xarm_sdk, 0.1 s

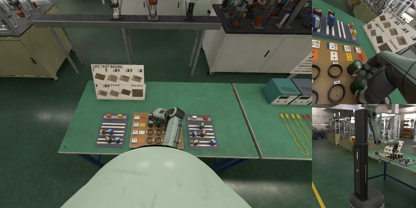R 576 -19 68, 0 0 -100, 69 73 0, 43, tips 20 25 149, 31 87 149, 9 87 150, -14 48 79. Base. Head 0 55. Camera 102 0 979, 57 0 -82, 0 -100 0
arm.set_servo_cartesian([575.5, -18.7, 68.5, -179.9, 0.0, 136.6])
arm.set_gripper_position(317)
arm.move_thumb(19.6, 24.7, 148.9)
arm.move_index(30.5, 86.8, 149.4)
arm.move_middle(8.5, 86.8, 149.6)
arm.move_ring(-13.7, 48.2, 79.4)
base.move(0.0, 0.0, 0.0)
head.move(0.0, 55.0)

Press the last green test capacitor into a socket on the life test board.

arm.set_servo_cartesian([575.6, -18.8, 70.4, -179.9, 0.0, 136.6])
arm.set_gripper_position(328)
arm.move_thumb(19.6, 23.7, 147.9)
arm.move_index(30.3, 87.1, 149.4)
arm.move_middle(8.5, 88.8, 149.6)
arm.move_ring(-13.7, 48.2, 79.7)
